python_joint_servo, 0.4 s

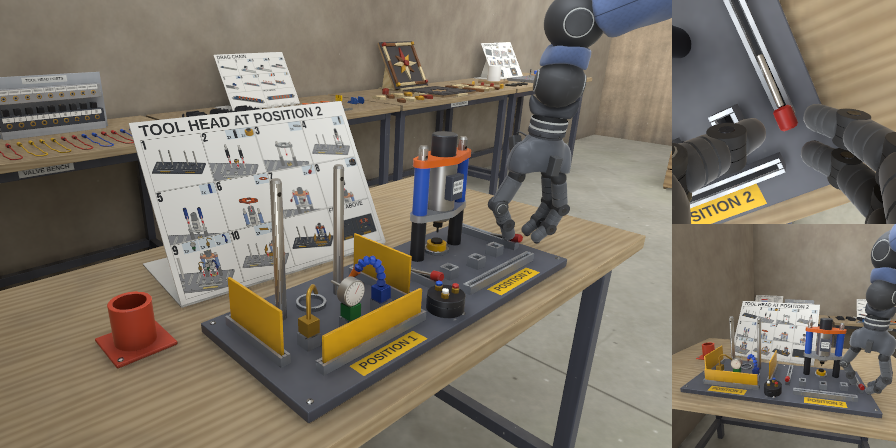R joints 106 56 -125 101 -61 0 -120, 765 -455 861, 11 2 -99, -29 -96 -5, 27, tips 0 -25 176, 15 24 178, -15 25 178. Torso joints 713. Base. Camera 180 291 1213, 80 -48 -36, -51 -86 0
arm.servo_j([1.844, 0.983, -2.189, 1.762, -1.067, 0.009, -2.094])
arm.gripper.move(0.027)
arm.move_thumb(0.000, -0.025, 0.176)
arm.move_index(0.015, 0.024, 0.178)
arm.move_middle(-0.015, 0.025, 0.178)
torso.move(0.713)
base.move(0.000, 0.000, 0.000)

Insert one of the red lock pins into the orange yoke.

arm.servo_j([1.796, 0.986, -2.146, 1.748, -1.076, -0.010, -2.098])
arm.gripper.move(0.015)
arm.move_thumb(0.000, -0.020, 0.175)
arm.move_index(0.015, 0.020, 0.177)
arm.move_middle(-0.015, 0.022, 0.177)
torso.move(0.715)
